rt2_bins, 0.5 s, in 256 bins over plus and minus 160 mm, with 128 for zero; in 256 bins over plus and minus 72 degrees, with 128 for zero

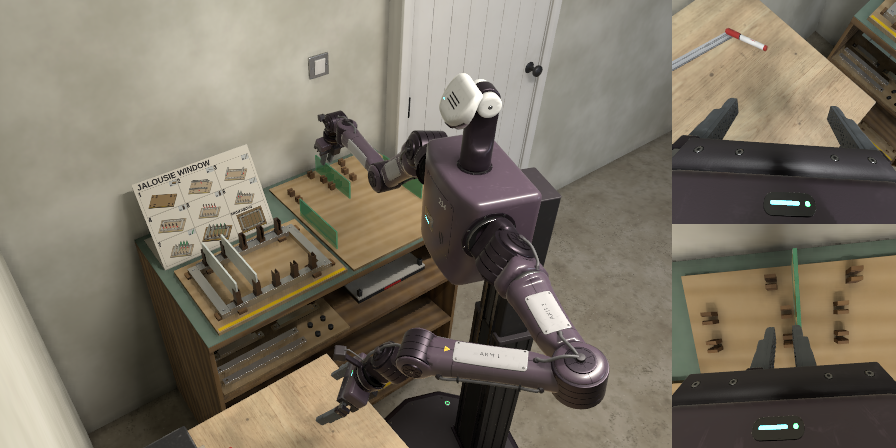R 206 -852 128, 12 -31 -94, -94 -35 0, 20. L 473 272 266, 56 -32 -77, -50 -87 0, 110. Base. Camera 649 1083 1425, -18 -75 -63, -97 25 -2

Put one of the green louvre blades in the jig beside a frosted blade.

0 114 123 121 128 128 128 209 128 128 128 128 128 128 0 128 128 128
